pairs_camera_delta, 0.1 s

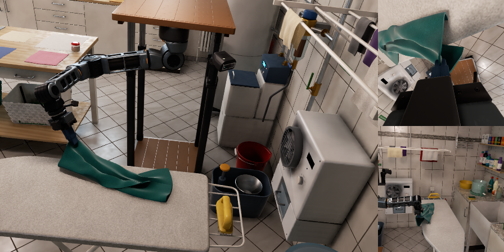R -483 63 1276, 31 86 41, -89 11 44, 3. Camera 1769, 11 -83 -55

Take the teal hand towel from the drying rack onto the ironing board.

position x=+5 y=+7 z=+40 rotation rx=-0.4 ry=+4.1 rz=+2.4 grip=-3
